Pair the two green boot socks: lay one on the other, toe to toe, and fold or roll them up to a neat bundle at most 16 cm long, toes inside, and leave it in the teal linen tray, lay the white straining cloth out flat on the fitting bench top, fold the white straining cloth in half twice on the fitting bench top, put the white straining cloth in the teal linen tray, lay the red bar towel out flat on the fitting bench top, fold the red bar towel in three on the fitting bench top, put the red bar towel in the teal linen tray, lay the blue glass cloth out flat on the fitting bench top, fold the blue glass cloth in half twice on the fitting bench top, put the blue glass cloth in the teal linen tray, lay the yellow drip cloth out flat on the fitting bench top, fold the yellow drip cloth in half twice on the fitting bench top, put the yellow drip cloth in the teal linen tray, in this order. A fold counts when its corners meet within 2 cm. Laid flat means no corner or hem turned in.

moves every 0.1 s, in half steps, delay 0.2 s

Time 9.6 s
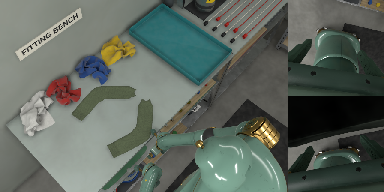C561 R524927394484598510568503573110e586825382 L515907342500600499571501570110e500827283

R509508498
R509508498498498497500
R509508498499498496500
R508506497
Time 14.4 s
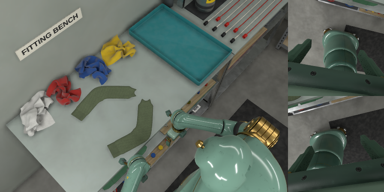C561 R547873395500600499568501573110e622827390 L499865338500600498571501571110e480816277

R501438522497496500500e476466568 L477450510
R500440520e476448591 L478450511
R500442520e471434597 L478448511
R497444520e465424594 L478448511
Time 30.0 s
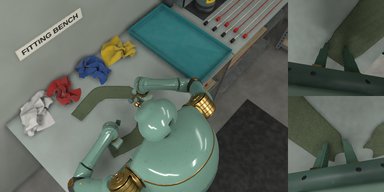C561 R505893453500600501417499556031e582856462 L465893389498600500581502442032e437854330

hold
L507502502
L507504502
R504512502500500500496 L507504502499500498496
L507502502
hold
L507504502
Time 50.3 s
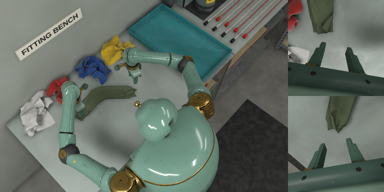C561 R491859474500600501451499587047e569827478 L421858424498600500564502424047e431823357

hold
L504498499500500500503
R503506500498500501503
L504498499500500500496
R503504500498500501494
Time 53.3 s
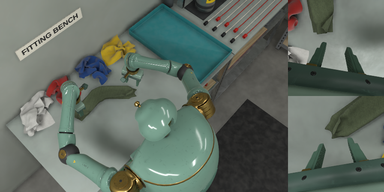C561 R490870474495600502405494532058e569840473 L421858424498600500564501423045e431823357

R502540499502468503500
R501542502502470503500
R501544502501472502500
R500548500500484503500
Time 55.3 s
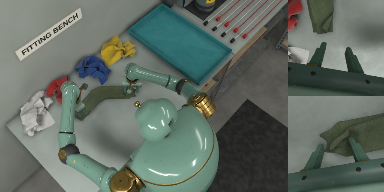C561 R488892474492600501400492495058e567857461 L421858424498600500564501423045e431823357

R503512500
R503512500
R503510500
R503510500
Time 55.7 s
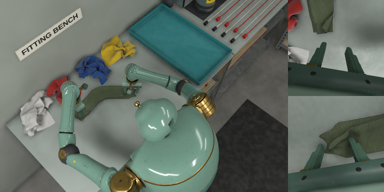C561 R488893474492600501401492494058e567857460 L421858424498600500564501423045e431823357

L506498501
R503510500498500501495
hold
R500510500498500501496
hold
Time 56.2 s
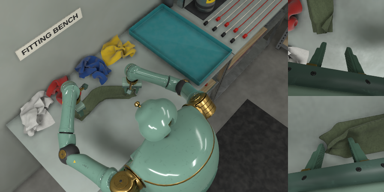C561 R488893474492600501400492494054e567857460 L421858424498600500564501423045e431823357

R500508500498500501496
R499508498
R499508498498500501494
R499510498
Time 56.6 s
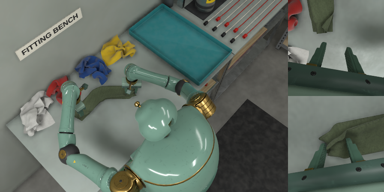C561 R487893474492600501400492494046e567857460 L421858424498600500564501423045e431823357

R500508500498500501497
R500510500 L506498501
R500510500498502501495
R500508500
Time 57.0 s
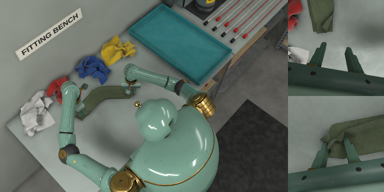C561 R486893474492600501401492494037e566857460 L421858424498600500564502423045e431823357

R500508500500500500496
R497510500
R500510500500500500496
R500508500
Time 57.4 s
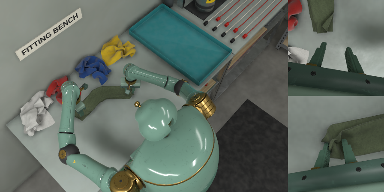C561 R486893474491600501401491495028e565857460 L421858424498600500564501423045e431823357

R500510500497500500496
R500510500
R500508500500500500496
hold
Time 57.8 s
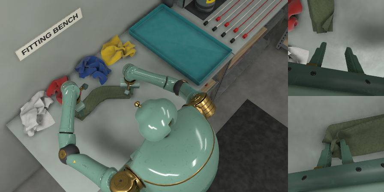C561 R485893474491600501401491494020e564857460 L421858424498600500564501423045e431823357

R500510500498500501496
R500510500
R500510500499502498497
R500508500
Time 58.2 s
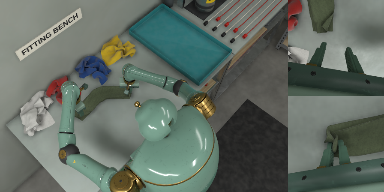C561 R484893474491600501401491494012e564857460 L421858424498600500564501423045e431823357

R500508500500500500497
R500510500
R500510500
R499508498
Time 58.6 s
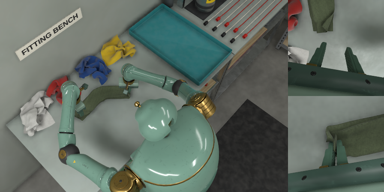C561 R483893474492600501401492494006e563857460 L421858424498600500564501423045e431823357

R499510498
R500510500498500501490
R503508500
hold
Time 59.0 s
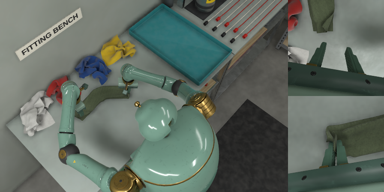C561 R482893473491600501401492494006e562857460 L421858424498600500564501423045e431823357

hold
hold
R503502500500500500500
R500492500502500499500
R496480498503498500500
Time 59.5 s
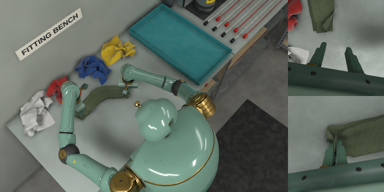C561 R482893473491600501401491494004e562857460 L421858424498600500564501423045e431823357

R493472498505496504500
R489470498507494502500
R483472500506494501500
R473470500506494501500
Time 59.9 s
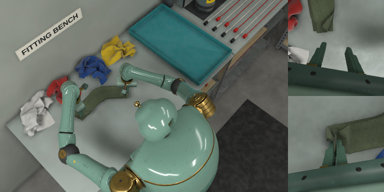C561 R480888473490599504401491492004e561855461 L421858424498600500564501423045e431823357

R469472498506492501500
R468478497507492500500
R469484498508492501500
R467488500510490500500
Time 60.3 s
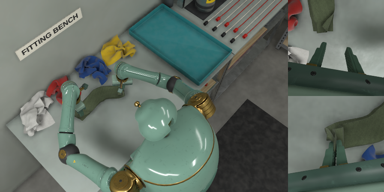C561 R474881473490599509401492486004e555851462 L421858424498600500564501423045e431823357

R466490498509490498500
R469492496509490498500
R474494495509492498500
R479496496507494500500
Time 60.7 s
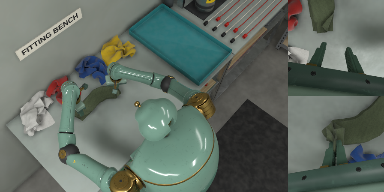C561 R465878473491599515402494479004e546848460 L421858424498600500564501423045e431823357

R486498498504496499500
R496502498
R502502499
hold
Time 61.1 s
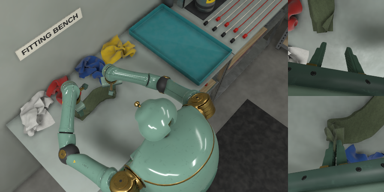C561 R460877472492598519403497474004e541845459 L421858424498600500564501423045e431823357

hold
hold
hold
R506500498
hold
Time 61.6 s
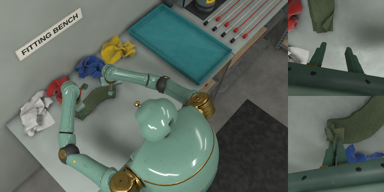C561 R460877472492598519403497474004e540845458 L421858424498600500564501423045e431823357

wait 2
R499502496501496502500
R492504493504494502500
R484508489507494502500
R480510487508492504500
R476512485508490504500
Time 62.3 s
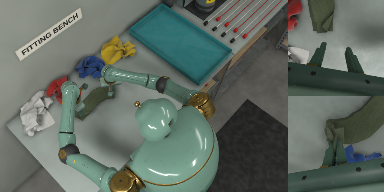C561 R459878472491597521404497472004e540845458 L421858424498600500564501423045e431823357

R475516486510490503500
R474518485511490502500
R476520485510490500500
R480522483510490497500
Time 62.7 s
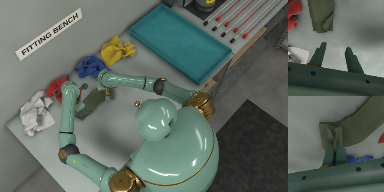C561 R453880469488596526406498466004e536845455 L421858424498600500564501423045e431823357

R483524480511490494500
R483520480509490496500
R484516479508492497500
R487508480506492498500
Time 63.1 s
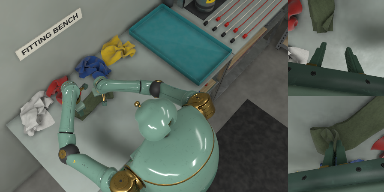C561 R447885467489593534409504460004e531844451 L421858424498600500564501423045e431823357

R491502482506494501500
R495496484502494503500
hold
R497488482
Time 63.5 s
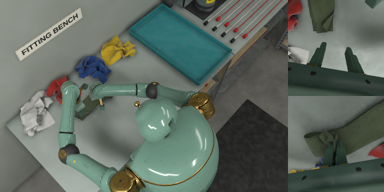C561 R444889465492592539410510457004e527843448 L421858424498600500564501423045e431823357

hold
R497488482498496504514
R495488484498496504505
hold
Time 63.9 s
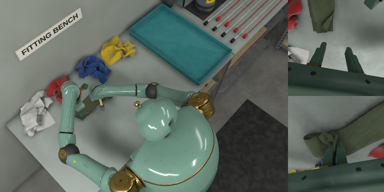C561 R444889465492592539410510457004e527843447 L421858424498600500564501423045e431823357

hold
R497486482498494507517
hold
R497486482
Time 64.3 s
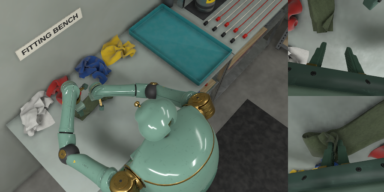C561 R444889465493592539410511458009e526843447 L421858424498600500564501423045e431823357

hold
hold
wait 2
R500480483496498505500 L506500501501494502500
R504470482495502506504 L506504501501488502504
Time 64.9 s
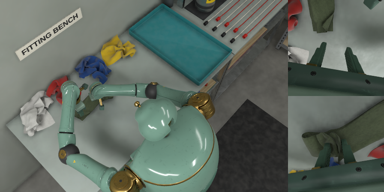C561 R444889465492592538410510457026e526843447 L421858424498600500564501423045e431823357

R507458482492504509500 L506510501501480502500
R508452481488506511500 L506512501502474503500
R510450483487508512500 L503514500504470505500
R512450486487510512500 L501516502502468503500
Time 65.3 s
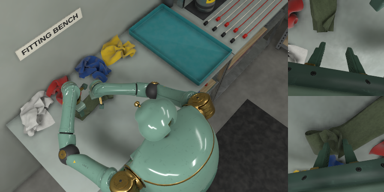C561 R445886465493593536408508461030e527843448 L421860424497600501571502429049e431824357

R516458491486512511500 L502518503502466503500
R521466494486514508504 L501518504504466502503
R524472499488518504500 L500516503506466501500
R528476504491520502504 L498514504506466501496
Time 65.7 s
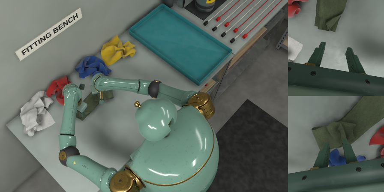C561 R447877464490596528405499470030e530843451 L420864425494600502585506448049e431826356

R530478507491520502500 L499516506504466502500
R536480511490522500503 L499516508504466502500
R537482512490522500500 L499514508506466501500
R538484514490522500503 L499514508506466501500
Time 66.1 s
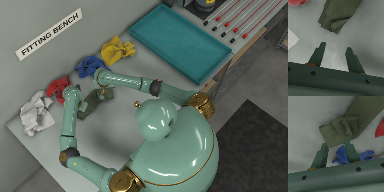C561 R452873466492597522401495484038e532843453 L419867425493600504595508471048e431828355

R539484516490522500500 L500516507504468499500
R539484518492522499503e472462503 L502516509504468499500
R540484520492522499500e477454512 L499516508506466501500
R541486522490522500504e481454514 L499516508506466501500
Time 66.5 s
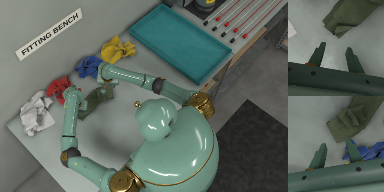C561 R459869469495598517400495500044e535843456 L417871427491599505600509497048e432829355

R541490522490522500500e482456513 L500514507506466501500
R541492522490522500503e481456512 L502514509506466501500
R538492521490522500500e480456510 L500516507504466502500
R537494520490520500503 L499518506503466500500
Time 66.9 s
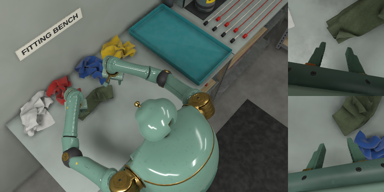C561 R466866474498599512401496517051e542838465 L416875429489599507597509522048e433831356

R534496519490520500500 L502522506504466499500
R532500519490522500504 L502522506506468501500
R530500520492522499500 L501522504507468500500
R529500518493522500504 L501522504509468498500
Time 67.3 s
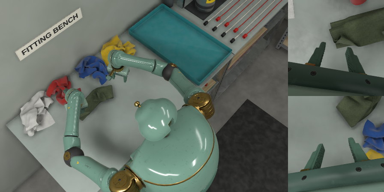C561 R473864478500600506405498532057e549833471 L415879431487599507588508547048e435833357

R526502518496524501500 L501526502509468496500
R523504520498524501503 L501528502511468494500
R519504518500522500500 L500528500511472494500
R519502516498518501500 L503526500511476494500
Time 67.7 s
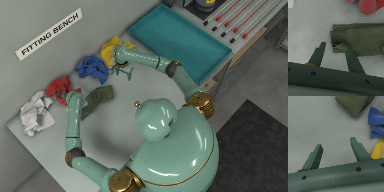C561 R478864482501600501412500548065e554831473 L414884432487599510574503567048e436836356

R517502512498514501500 L504520499509480496500
R512504509498510501500 L507512500506486498500
R506504505500506500500 L504506499504494499500
R506504501500502500505 L504502499
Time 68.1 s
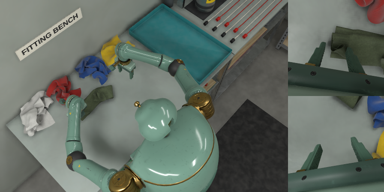C561 R481863485500600501420500559068e557830475 L414890432489598515560495580048e436839354

hold
hold
R504504502498500501497
hold
